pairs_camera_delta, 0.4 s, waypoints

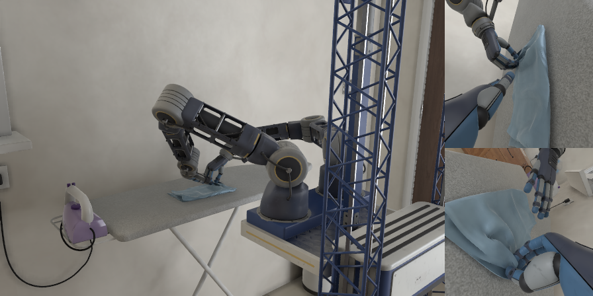R -36 147 1838, -13 94 32, -83 8 -55, 5, tips 13 34 102, 18 50 104, 4 53 104, -11 51 102. L -129 173 1673, -25 89 39, -23 34 -91, 25, tips 47 -87 62, 22 -121 81, 4 -129 85, -15 -121 82. Camera 1498, 0 -97 -25

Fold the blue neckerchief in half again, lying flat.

R: position x=-2 y=+0 z=+0 rotation rx=+0.5 ry=+0.2 rz=-0.8 grip=-5 thumb thumb_x=+0 thumb_y=+3 thumb_z=+0 index index_x=+0 index_y=-2 index_z=+0 middle middle_x=+0 middle_y=-3 middle_z=+0 ring ring_x=+0 ring_y=-3 ring_z=+0 | L: position x=+1 y=+0 z=-1 grip=-1 thumb thumb_x=+1 thumb_y=+1 thumb_z=+1 index index_x=+0 index_y=+2 index_z=+1 middle middle_x=+0 middle_y=+0 middle_z=+0 ring ring_x=+0 ring_y=+0 ring_z=+0
